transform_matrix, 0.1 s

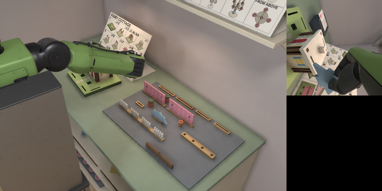R 437 -555 1031, 0 -73 -68, 99 -7 8, 0, tips 15 39 124, 16 54 126, 6 45 63, -11 43 56. Base. Camera -747 48 1859, 62 -45 -64, -58 -82 1
matrix: 0.107 0.994 0.002 0.437 0.677 -0.072 -0.732 -0.555 -0.728 0.080 -0.681 1.031; gripper: 0.000; thumb: 0.015 0.039 0.124; index: 0.016 0.054 0.126; middle: 0.006 0.045 0.063; ring: -0.011 0.043 0.056
base: 0.000 0.000 0.000

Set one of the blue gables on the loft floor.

matrix: 0.107 0.994 0.001 0.436 0.677 -0.072 -0.732 -0.556 -0.728 0.079 -0.681 1.031; thumb: 0.016 0.051 0.120; index: 0.018 0.042 0.121; ring: -0.011 0.043 0.055
base: 0.005 0.000 -0.004
